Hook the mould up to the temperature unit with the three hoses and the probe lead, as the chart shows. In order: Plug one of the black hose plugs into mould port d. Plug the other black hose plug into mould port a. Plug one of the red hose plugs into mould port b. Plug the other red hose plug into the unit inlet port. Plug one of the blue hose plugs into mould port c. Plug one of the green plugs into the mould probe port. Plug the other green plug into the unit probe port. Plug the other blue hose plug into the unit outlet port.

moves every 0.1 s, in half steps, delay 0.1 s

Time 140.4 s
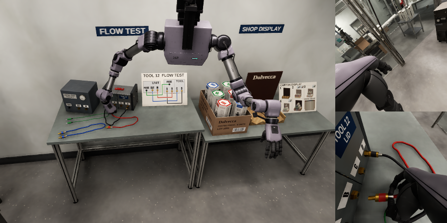C536 R385791649474584548576548457000t514534608i521554609m505544563r488542556l472539551e417670649 L634712467500600500503500600096t515512623i526395624m505394625r484394622l460398603e622689567

hold
R501500507
hold
hold
R503498503500508500500
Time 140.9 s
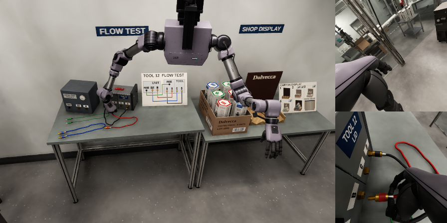C536 R386791652474584548576548456000t514534608i521554609m505544563r488542556l472539551e417670650 L634712467500600500503500600096t515512623i526395624m505394625r484394622l460398603e622689567

R504496507500516500500
R502496509500512500500
R501498507
R502500506
R501500507
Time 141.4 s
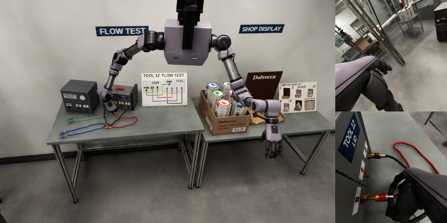C536 R386790654478584549572548450000t514534608i521554609m505544563r488542556l472539551e416669651 L634712467500600500503500600096t515512623i526395624m505394625r484394622l460398603e622689567

R501500507
R499500506
hold
hold
R501498507t502509496i499491495m500501500r500501500l500501500
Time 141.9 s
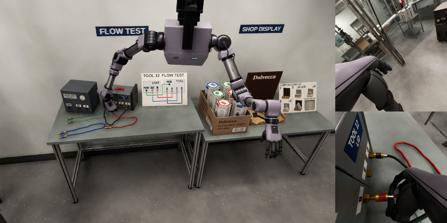C536 R386790655478584549572548450000t514534608i521554609m505544563r488542556l472539551e417669651 L634712467500600500503500600096t515512623i526395624m505394625r484394622l460398603e622689567

R501498514t503514493i499487492r500500501
R502498522t504517491i499485490
R502496527i499484490
R501496533r500501499
R500496531m500500499
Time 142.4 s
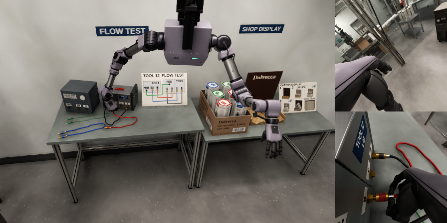C536 R387790657478585548572548450000t514536608i522554609m505545563r488542557l472540551e417668652 L634712467500600500503500600096t515512623i526395624m505394625r484394622l460398603e622689567

R501496538
R502496543
R500496541
hold
hold
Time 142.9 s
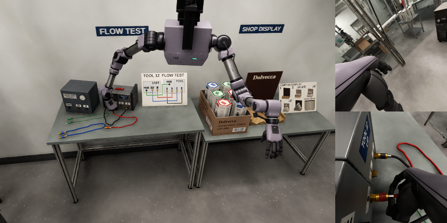C536 R387790658478585548572547449000t514536608i522554609m505545562r488543556l472540551e417667652 L634711466500600500503500600096t515512623i526395624m505394625r484394622l460398603e622689567

R498498517
R497500503
R497500500503500500500
R498500501
hold
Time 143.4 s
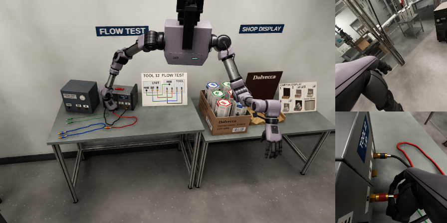C536 R387790658478584550572548450000t514536608i521554609m505545562r488543556l472540551e417668652 L634712467500600500503500600096t515512623i526395624m505394625r484394622l460398603e622689566

hold
R497500497
R499502493
hold
R499500493
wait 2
R501500494t503515492i499486491m500500501r500499501
R500500497t503506496i500496496m500499505r500498504l500498503
Rt502495500i501508499m500498510r501496507l501497506
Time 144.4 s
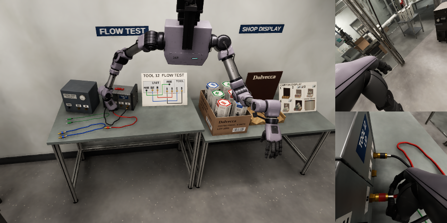C536 R387790658478584550572548450000t514535608i521554609m505545563r488543556l472540551e417669652 L634712467500600500503500600096t515512623i526395624m505394625r484394622l460398603e622689567

R501496494t501491501i501512500m500500508r500497507l500499506
R506478482t501490502i501513501m500500506r500499508l500499505
R513460471502496499500t500494500i501508501m500500503r500501507l500500503
R514466455504476492500t500499499i500502500r500501504
R517486439506454485500i500499500r500501500
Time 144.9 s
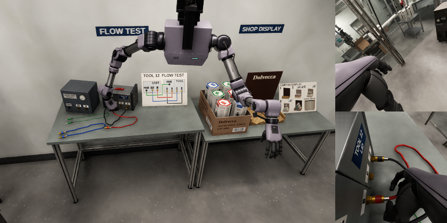C536 R388786655478584550573548451014t515526609i523567610m505544573r489539566l473538559e414662654 L634712467500600500503500600096t515512623i526395624m505394625r484394622l460398603e622689567

R521498428507444484500m500500501
R520500424510438484500r500500499
R520500424510438487500
R523498421508440488500
R525496417510438490500
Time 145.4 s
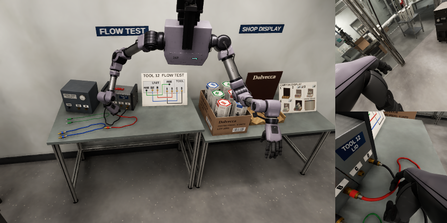C536 R392784636466584541592539497013t515527608i523566610m505543574r489540566l473538559e415669649 L634712467500600500503500600096t515512623i526395624m505394625r484394622l460398603e622689567

R526496419510438490500
R528494415510436490500
R529492416508438491500
R528490415509438492500
R531488412509438492500
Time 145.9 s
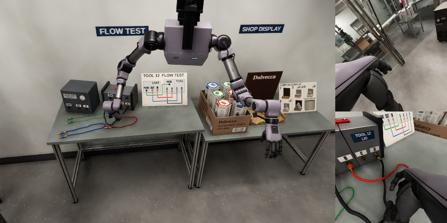C536 R399782613455586524581528552012t515527608i523566610m505543574r489540566l473538559e426684642 L634712467500600500503500600096t515512623i526395624m505394625r484394622l460398603e622689567

R533484411511438491500
R534482412511436491500
R534482415509440492500
R530482426508448494500
R523484440507458496500
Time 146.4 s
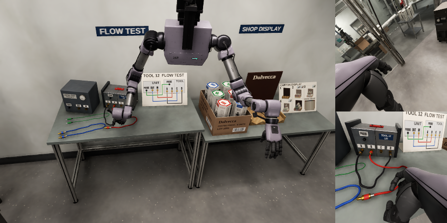C536 R407778589454589505541516590012t515527608i523566610m505543574r489540566l473538559e444699631 L634712467500600500503500600096t515512623i526395624m505394625r484394622l460398603e622689567

R519490454507468496500
R511496475504482499500
hold
hold
hold
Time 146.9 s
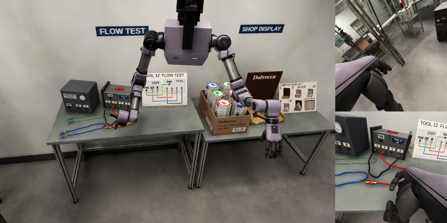C536 R411775579456590499519511598012t515527608i523566610m505543574r489540566l473538559e452703625 L634712467500600500503500600096t515512623i526395624m505394625r484394622l460398603e622689567

hold
B494493498
B483482495
B473471492
B468465490
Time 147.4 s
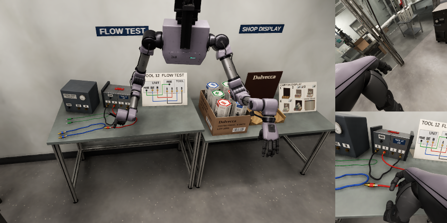C536 R407775584456590499520511597012t515527608i523566610m505543574r489540566l473538559e449703628 L628712470500600500504500600096t515512623i526395624m505394625r484394622l460398603e619689569

B469466490
B475473492
B486485496
hold
hold
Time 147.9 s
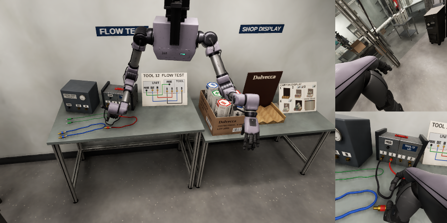C536 R392775602456590500522511597012t515527608i523566610m505543574r489540566l473538559e435703645 L610712481500600500507500600096t515512623i526395624m505394625r484394622l460398603e603690581

hold
hold
hold
hold
R500502500 L500502500
R500512500e500512500 L500512500e500512500
